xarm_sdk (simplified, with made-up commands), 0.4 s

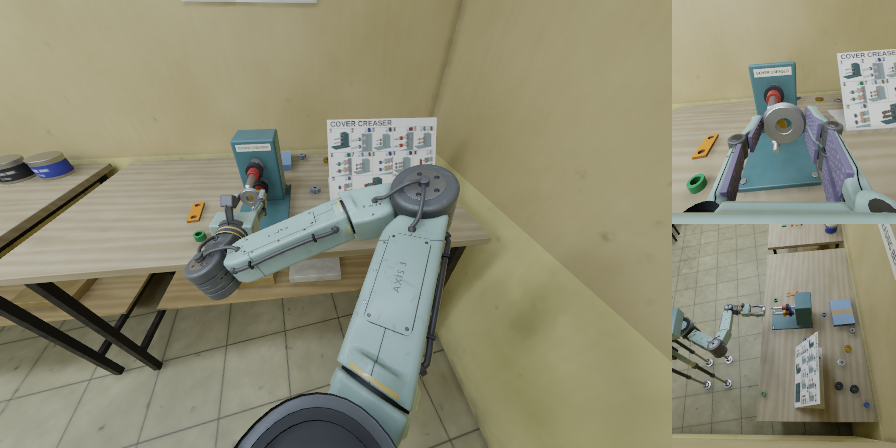R 756 105 179, 99 -13 -6, -13 -99 -8, 52. Base. Head -12 40. Camera 239 -17 504, 75 -15 -64, -20 -98 0
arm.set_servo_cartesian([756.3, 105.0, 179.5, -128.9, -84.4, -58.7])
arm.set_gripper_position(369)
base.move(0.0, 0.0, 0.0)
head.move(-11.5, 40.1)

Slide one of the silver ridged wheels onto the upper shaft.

arm.set_servo_cartesian([764.6, 123.4, 172.6, -119.6, -89.3, -65.4])
arm.set_gripper_position(311)
base.move(0.1, 0.0, 0.0)
